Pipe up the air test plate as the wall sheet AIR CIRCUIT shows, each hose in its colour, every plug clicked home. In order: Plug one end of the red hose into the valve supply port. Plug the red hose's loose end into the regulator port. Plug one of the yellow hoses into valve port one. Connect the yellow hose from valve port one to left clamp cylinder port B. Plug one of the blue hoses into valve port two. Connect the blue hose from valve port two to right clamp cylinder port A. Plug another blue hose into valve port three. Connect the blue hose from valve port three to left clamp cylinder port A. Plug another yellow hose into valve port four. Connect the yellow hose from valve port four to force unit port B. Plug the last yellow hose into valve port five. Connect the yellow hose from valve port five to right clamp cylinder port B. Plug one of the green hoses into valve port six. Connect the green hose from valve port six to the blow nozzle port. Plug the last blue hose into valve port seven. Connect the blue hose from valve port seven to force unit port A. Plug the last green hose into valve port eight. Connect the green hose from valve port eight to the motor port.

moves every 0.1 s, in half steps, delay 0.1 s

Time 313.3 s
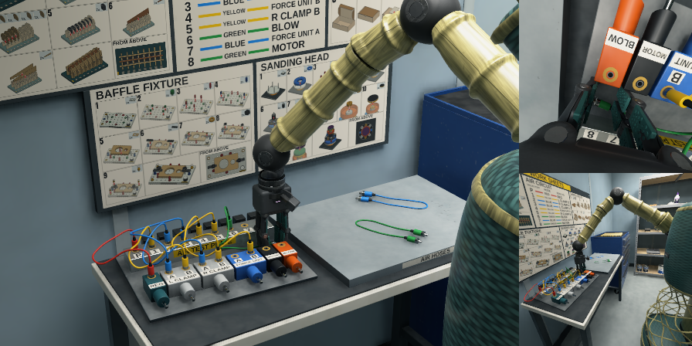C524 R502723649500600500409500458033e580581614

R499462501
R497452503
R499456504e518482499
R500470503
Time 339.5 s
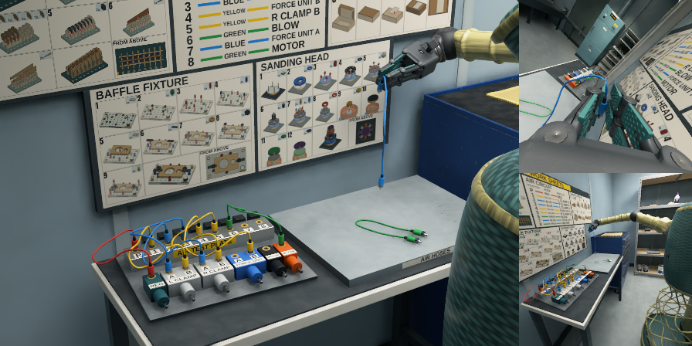C524 R575640708419520444441463572012e690615641

R455490433470516495500e548504481
R459496434473514495500
R462502440476514495500
R466506444477512497500
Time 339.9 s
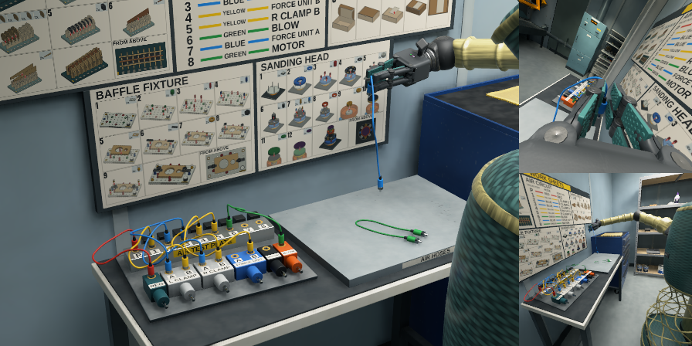C524 R566639694414512450449482584012e699615637

R470508449480510497500
R474508458484510498500
R478508466487508498500
R481508471490506498500
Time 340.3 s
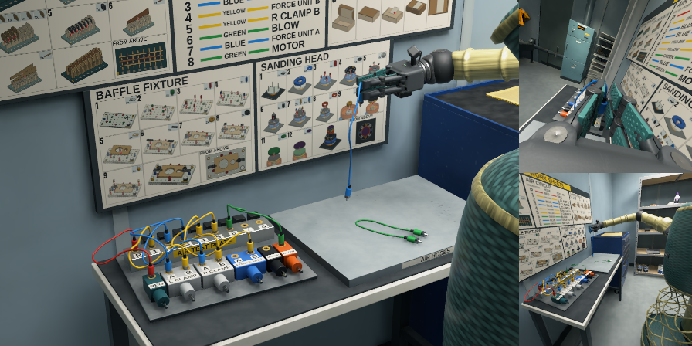C524 R559640684411507456455495589012e703616635

R483506477493506498500
R488506484496504499500
R493504490
R496504496
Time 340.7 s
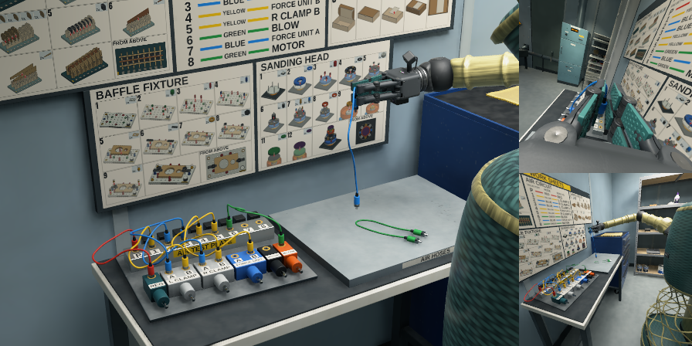C524 R557642680409505458458500591012e704616635

hold
hold
hold
hold
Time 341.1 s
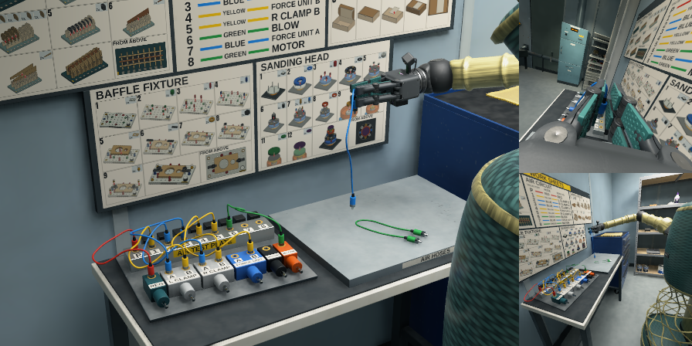C524 R556642680409506458458500591012e704616635

hold
R497498497
hold
hold
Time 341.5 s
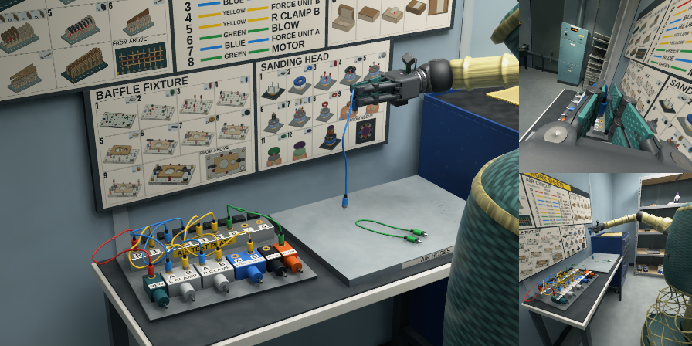C524 R556642680409506458458500591012e704616635

hold
hold
hold
hold
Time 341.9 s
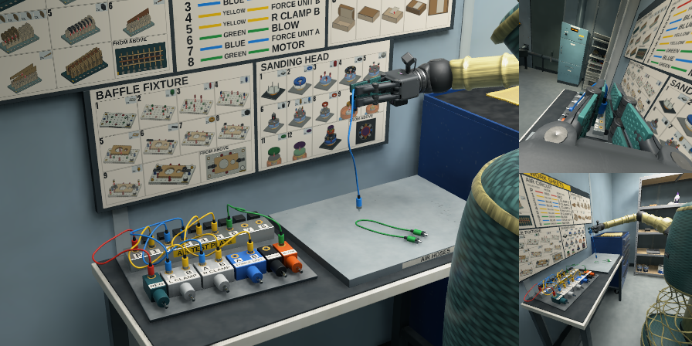C524 R556642680409506458458500591012e704616635

hold
hold
hold
hold
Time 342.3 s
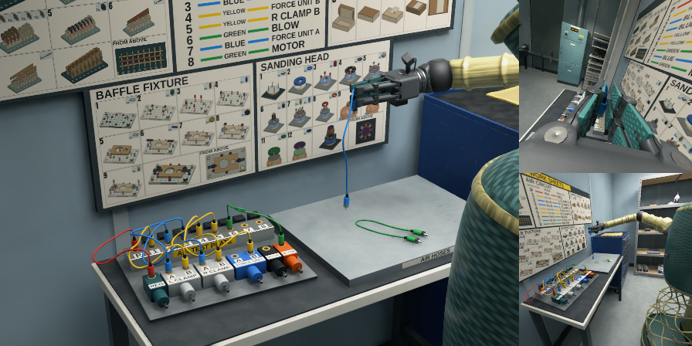C524 R556642680409506458458500591012e704616635

hold
hold
hold
hold
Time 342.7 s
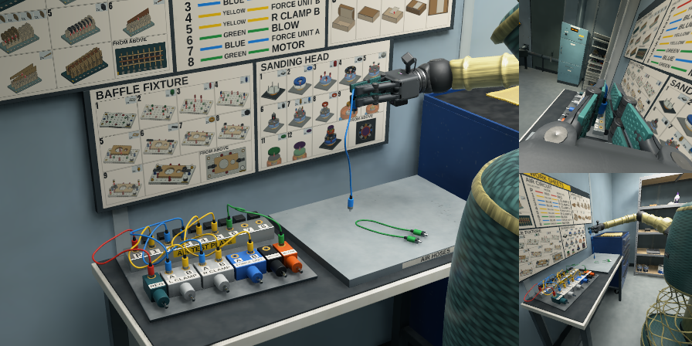C524 R556642680409506458458500591012e704616635

hold
hold
hold
hold
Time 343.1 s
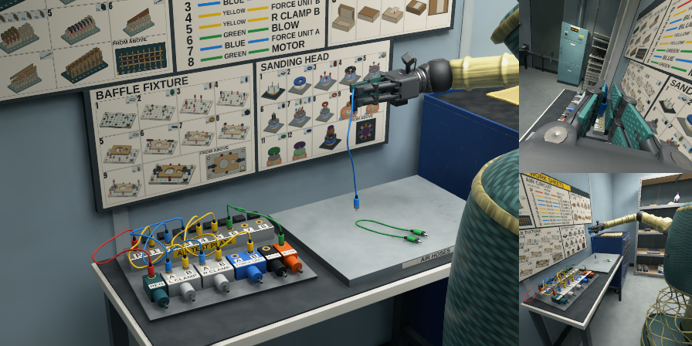C524 R556642680409506458458500591012e704616635

hold
hold
hold
hold
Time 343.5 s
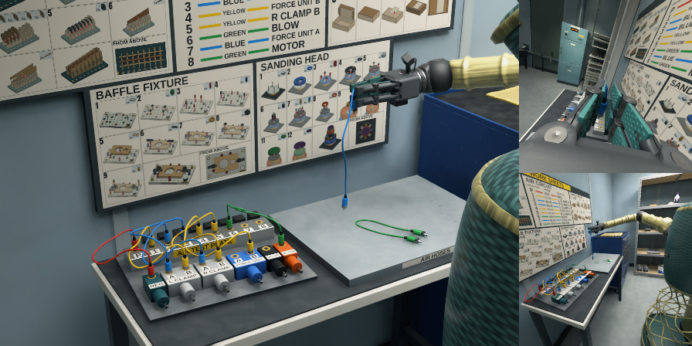C524 R556642680409506458458500591012e704616635

hold
hold
hold
R496504501
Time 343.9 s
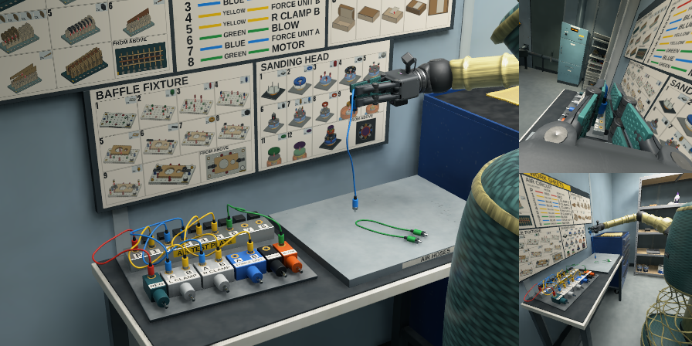C524 R556642680409506458458500591012e704616635

R491510503
R484518504
R479528501
R473540498
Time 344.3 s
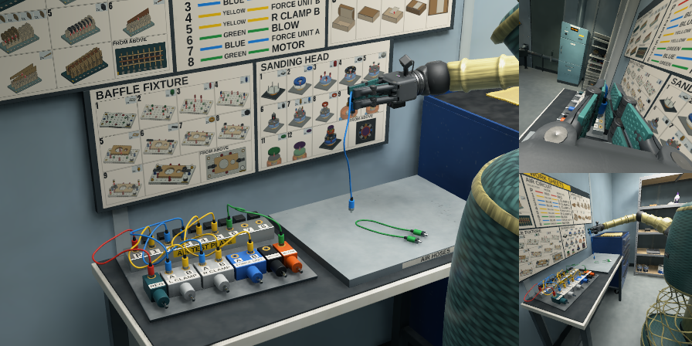C524 R554645680409506458458500591012e701617637

R469552497
R468562495e473522518
R466570491e471528519
R466574485
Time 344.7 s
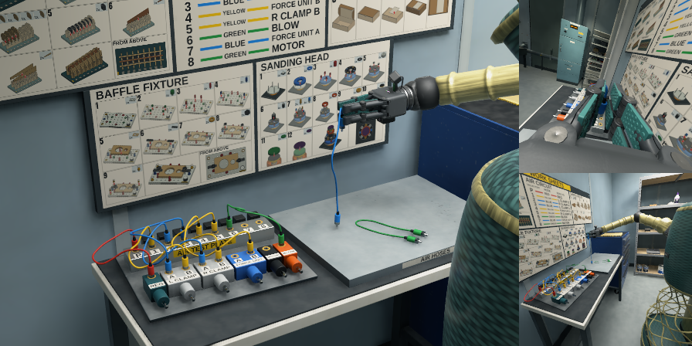C524 R547658680409506458458500591012e694621641

R466576480500502500500
R462576472
R458576471
R448574472
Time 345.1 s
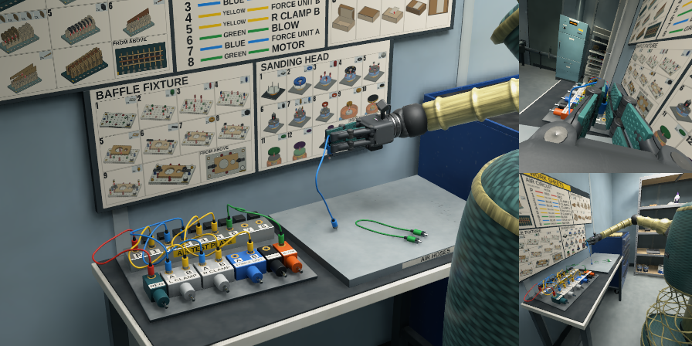C524 R539674675409505459459500591012e687627645

R438568473
R427560476
R420556477
R411552480
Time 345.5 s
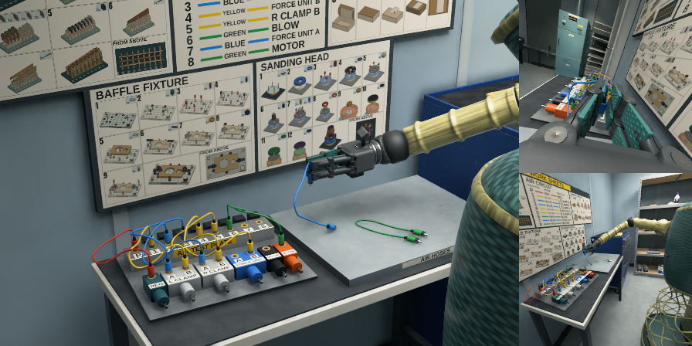C524 R525689670409505458458500591012e673633650

R410548484e416540520
R407542487
R411538491
R417534494
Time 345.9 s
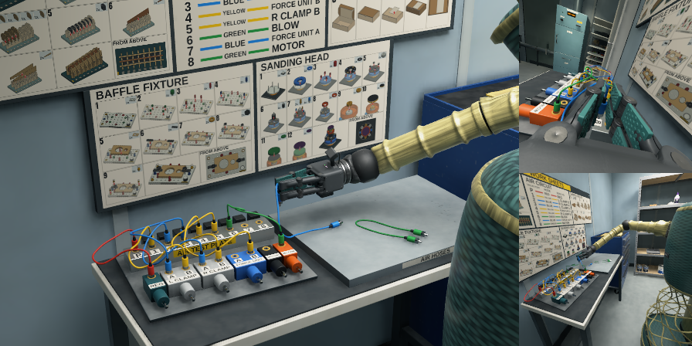C524 R505699667409505458458500591012e654640653

R424528499
R441522502
R458516502
R476508501
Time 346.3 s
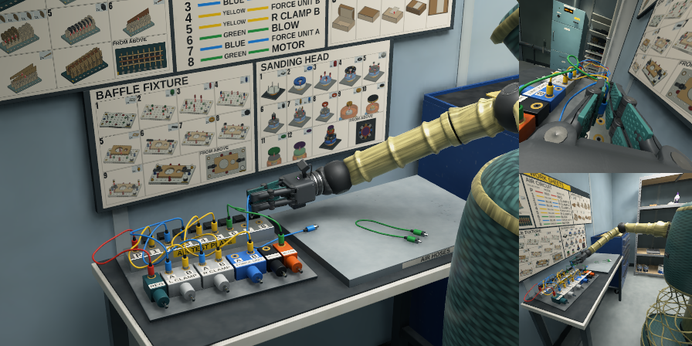C524 R490706666409506458458500591012e641645653

R487504501
hold
hold
hold
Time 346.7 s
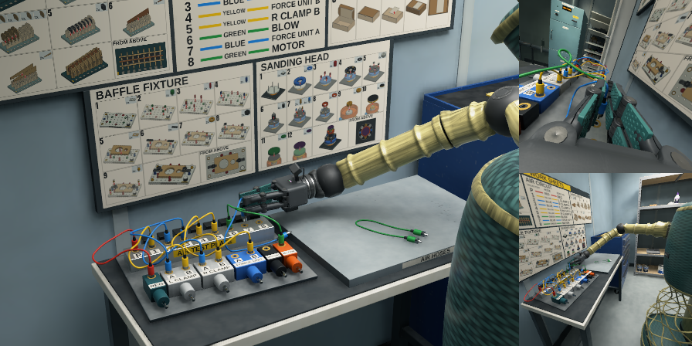C524 R488707667409506459459500591012e639646653

hold
hold
hold
hold
hold
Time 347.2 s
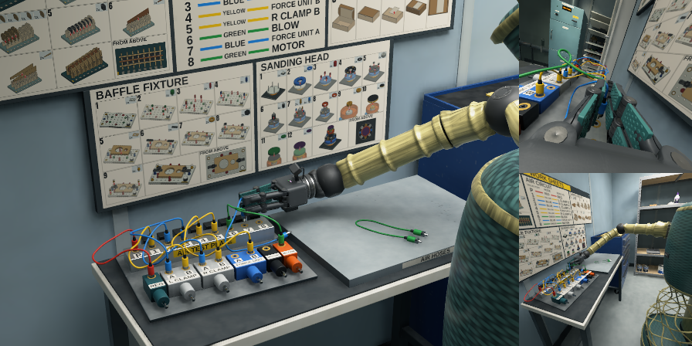C524 R488707667409506459459500591012e639646653

R503508500499500504500
R503516500497500506500
R501518501
R499514499
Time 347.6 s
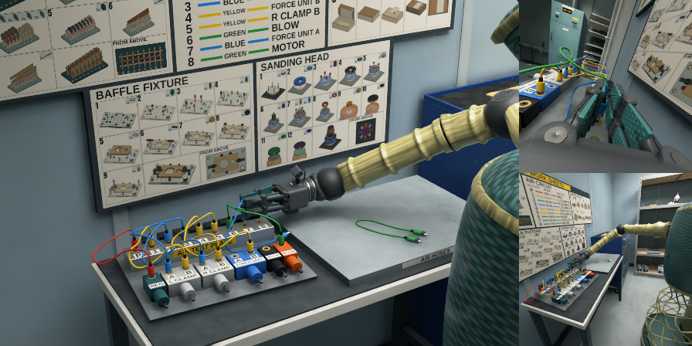C524 R488709667409503459459500591012e639649653

R500512497
R500514500
R500518500
R500520500
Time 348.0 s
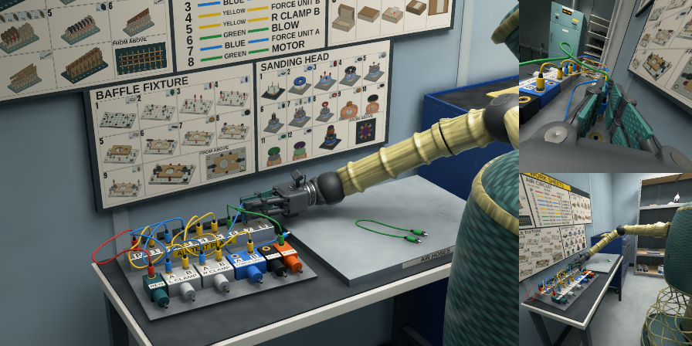C524 R488711667409502459459500591012e638651653

R499522499
R499526499
R499526499
R500516500500500497500
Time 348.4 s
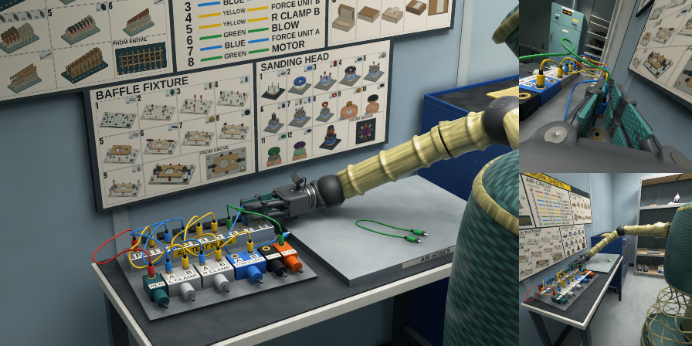C524 R488712667409501459459500591012e638652653

R500508500
R500500500
R500496500
hold
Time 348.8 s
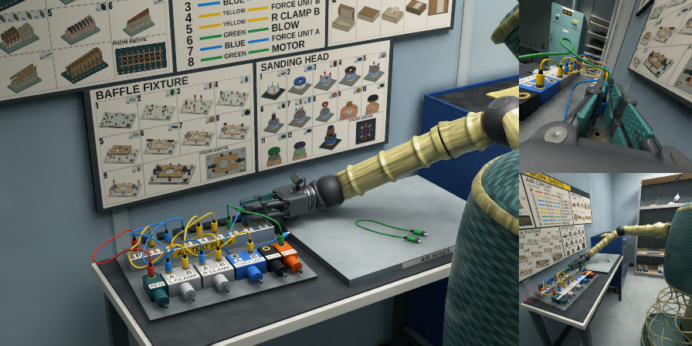C524 R488712667409502459459500591012e638651653

hold
hold
R500498500
R500502500500500500512
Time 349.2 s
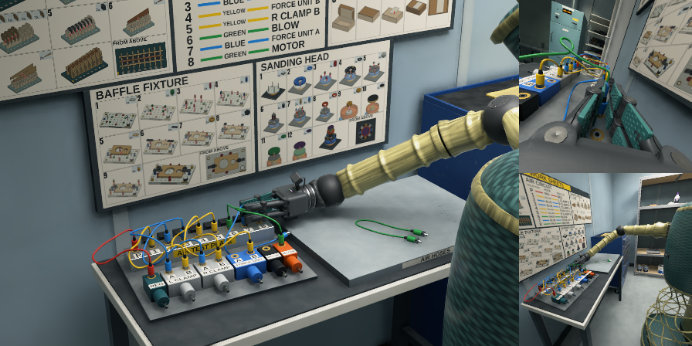C524 R488712667409503459459500591012e638651653

hold
R501502499
hold
hold
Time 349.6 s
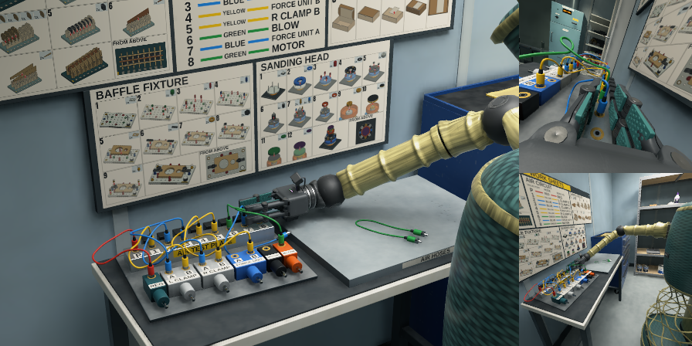C524 R488713667409502459459500591024e638651653

R504498501
R513496504
R528492512
R539486518
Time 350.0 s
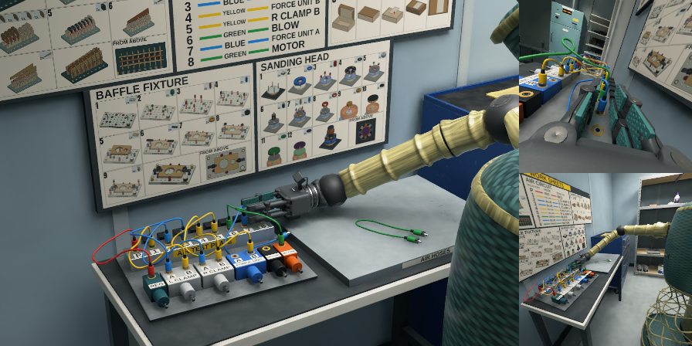C524 R492712668409502459459500591024e641650653

R550474524
R556464524501498499500
R551460518503498494500
R539460512506498489500
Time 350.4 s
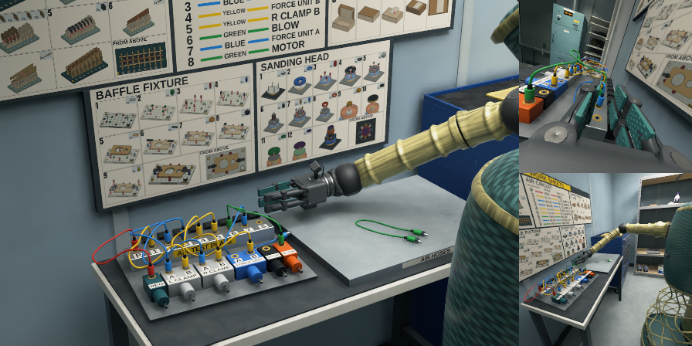C524 R503705673409505459459500591024e650644653

R523466503507496482500
R511476497510494476500
R502488490515494472500e486426491
R500494489516496468500e476422490
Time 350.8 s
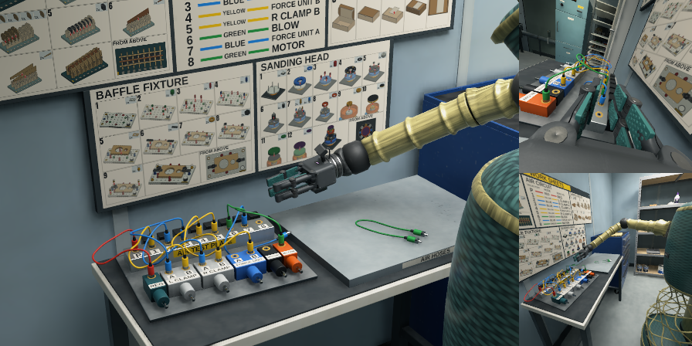C524 R506700673413522457456500590024e651629652

R500496489516496468500
R499496487516498468500
R499496487518498466500
R499496487518498466500
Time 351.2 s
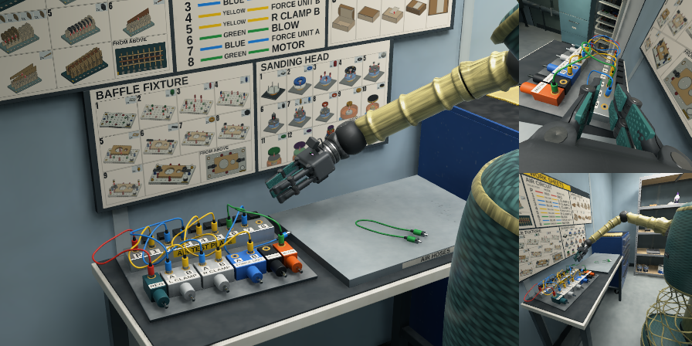C524 R507700671422547460454500589024e644610648

R499496487518500466500
R499498487518500466500
R499500487516500465500
R500502489516500465500
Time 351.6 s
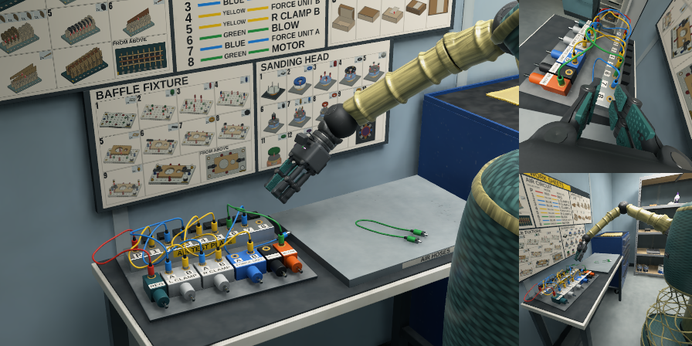C524 R507699668436569467455500589024e630591639

R500502489518498466500
R500504489516498468500
R500508489516500468500
R499510490518500466500
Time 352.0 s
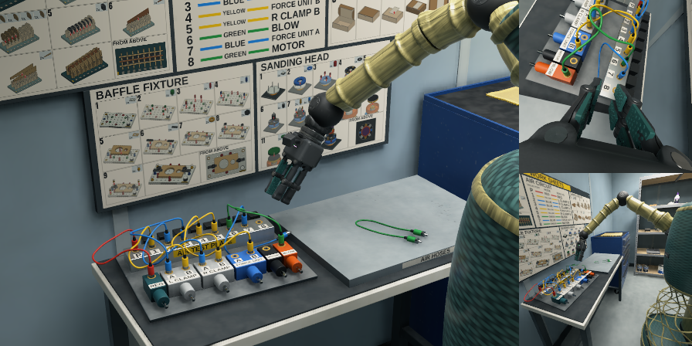C524 R508700667454586477454500589024e611577627

R499510487516498465500
R499510487516498465500e398468426
R500510489518500466500
R500508489518500466500
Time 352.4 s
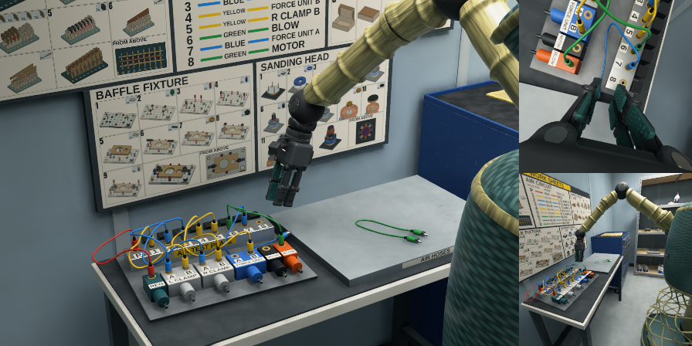C524 R508702665477597488454500589024e591569612

R499508487518498466500
R499510487518498466500
R500512489516500468500
R500514489515500469500
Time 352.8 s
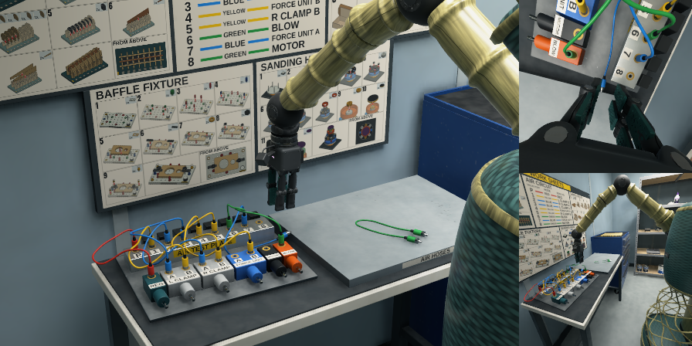C524 R508704663501600501454500589024e570569595

R500518492515500472500
R502524493510500476500
R503526494507500482500e462526481
R506526497506498489500e482520498
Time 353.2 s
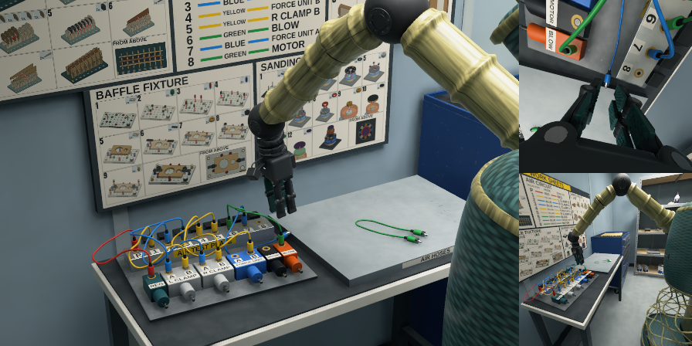C524 R509708662518598509454500589024e557575586

R506520500e496512507
R503514500501500499500e504506513
R500506500
hold
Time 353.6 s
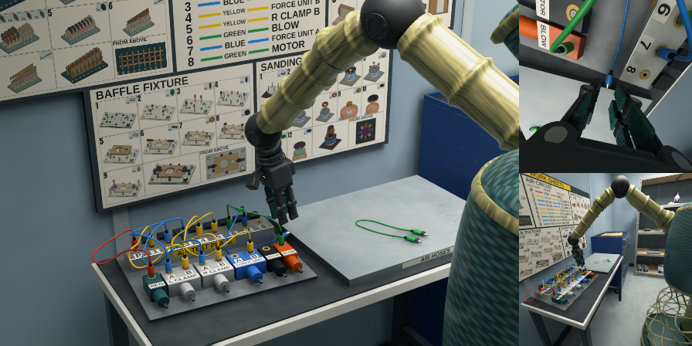C524 R510711662520597511454500589024e557576587

hold
R500500497
R501502499
R503508503
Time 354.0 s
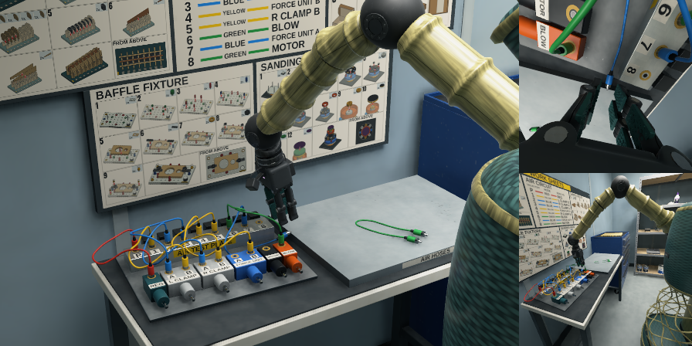C524 R510711662520597511454500589024e557576587

R504518504
R506532506
R507540507
R507540504
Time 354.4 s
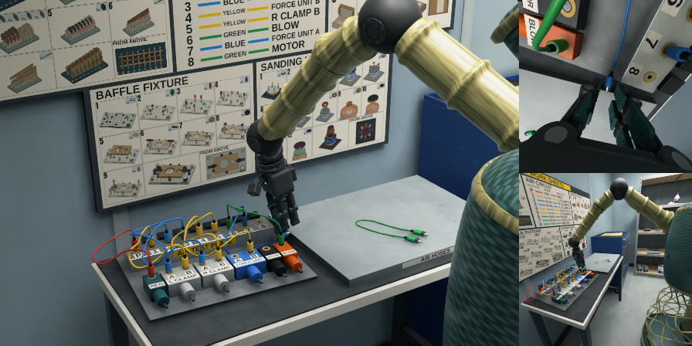C524 R511718663520597510454500589024e556580590

R507536502
R504524501
R501514501
hold
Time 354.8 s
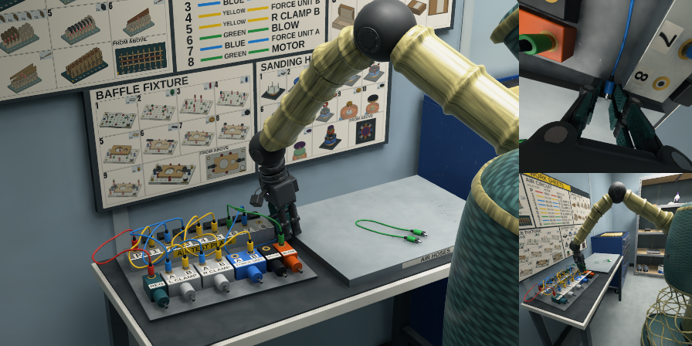C524 R512723664520597510454500589024e555584591

hold
R501500499500500500475
hold
hold
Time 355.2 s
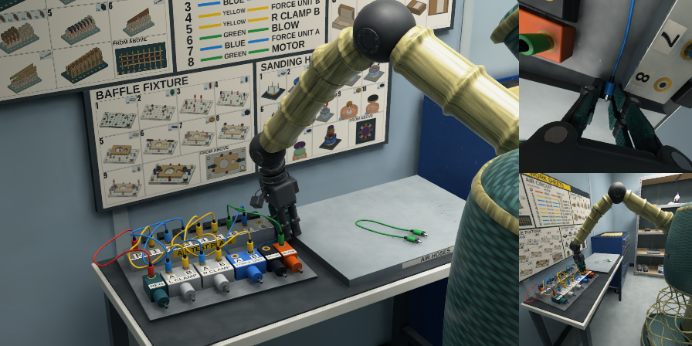C524 R512724664520597511454500589013e554584591

hold
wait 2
R500494500
R500488500
R506482500499502501500
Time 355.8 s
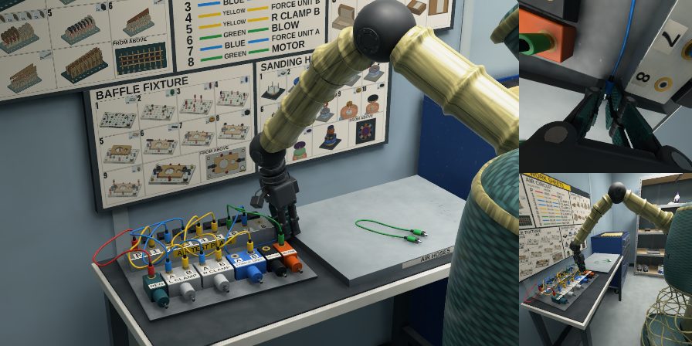C524 R512723664520597511454500589013e555583591

R513480502
R525484503497504506500
R538490505497508508500
R549496505496512510500e552472531
